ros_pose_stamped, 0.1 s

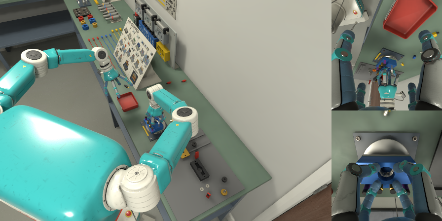R 527 -101 72, 1 0 -100, -100 -9 -1, 35, tips 0 -24 122, 24 0 123, 0 24 123, -24 0 123. L 567 137 168, -8 -44 -90, 81 49 -32, 126, tips 0 73 123, 73 0 123, 0 -73 123, -73 0 123. Base. Camera -145 -409 1057, 59 22 -77, 39 -92 3
right_pose: {position: {x: 0.5266, y: -0.1008, z: 0.0718}, orientation: {x: -0.738, y: 0.675, z: -0.002, w: 0.002}}
right_gripper: {position: 0.0347}
right_thumb: {thumb_x: 0.0000, thumb_y: -0.0241, thumb_z: 0.1225}
right_index: {index_x: 0.0239, index_y: 0.0000, index_z: 0.1226}
right_middle: {middle_x: 0.0000, middle_y: 0.0240, middle_z: 0.1225}
right_ring: {ring_x: -0.0237, ring_y: 0.0000, ring_z: 0.1226}
left_pose: {position: {x: 0.5669, y: 0.1369, z: 0.1678}, orientation: {x: 0.454, y: 0.862, z: -0.218, w: 0.066}}
left_gripper: {position: 0.1261}
left_thumb: {thumb_x: 0.0000, thumb_y: 0.0727, thumb_z: 0.1231}
left_index: {index_x: 0.0728, index_y: 0.0000, index_z: 0.1231}
left_middle: {middle_x: 0.0000, middle_y: -0.0728, middle_z: 0.1231}
left_ring: {ring_x: -0.0728, ring_y: 0.0000, ring_z: 0.1231}
base: {forward: 0.0000, left: 0.0000, turn_left: 0.000}

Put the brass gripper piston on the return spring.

right_pose: {position: {x: 0.5269, y: -0.1000, z: 0.0767}, orientation: {x: -0.738, y: 0.675, z: -0.002, w: 0.002}}
right_gripper: {position: 0.0351}
right_thumb: {thumb_x: 0.0000, thumb_y: -0.0247, thumb_z: 0.1233}
right_index: {index_x: 0.0244, index_y: 0.0000, index_z: 0.1228}
right_middle: {middle_x: 0.0000, middle_y: 0.0244, middle_z: 0.1226}
right_ring: {ring_x: -0.0239, ring_y: 0.0000, ring_z: 0.1226}
left_pose: {position: {x: 0.5671, y: 0.1368, z: 0.1677}, orientation: {x: 0.454, y: 0.862, z: -0.218, w: 0.066}}
